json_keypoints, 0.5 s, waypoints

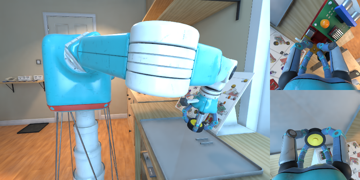R 409 -358 899, 0 36 -93, 69 67 26, 49, tips 0 -31 122, 32 0 122, 0 32 123, -31 0 122. L 464 54 985, -7 3 -100, -99 13 7, 19, tips 0 16 122, 17 0 122, 0 -16 122, -15 0 122. Base. Camera 63 -761 1111, 27 95 -17, 96 -27 -1
{"right": {"points": [409.9, -400.9, 1010.9, 385.5, -381.1, 890.0, 433.4, -334.5, 907.8], "thumb": [0.0, -30.7, 122.5], "index": [31.6, 0.0, 122.5], "middle": [0.0, 31.8, 122.7], "ring": [-31.0, 0.0, 122.5]}, "left": {"points": [472.5, 50.4, 1105.0, 445.4, 56.0, 986.6, 483.5, 51.1, 984.0], "thumb": [0.0, 15.7, 121.5], "index": [16.8, 0.0, 122.2], "middle": [0.0, -16.2, 122.2], "ring": [-15.1, 0.0, 122.5]}, "base": [0.0, 0.0, 0.000]}

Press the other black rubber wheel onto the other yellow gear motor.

{"right": {"points": [445.9, -322.2, 1002.0, 426.3, -234.1, 918.4, 464.2, -212.0, 950.3], "thumb": [0.0, -4.3, 109.8], "index": [-5.8, 0.0, 101.8], "middle": [0.0, -5.7, 101.9], "ring": [5.5, 0.0, 102.7]}, "left": {"points": [472.7, 50.6, 1106.2, 452.6, 55.3, 987.4, 476.0, 52.3, 985.7], "thumb": [-1.0, -8.3, 104.5], "index": [-14.2, -10.0, 99.2], "middle": [-6.0, 17.8, 97.2], "ring": [18.9, -8.0, 95.5]}}
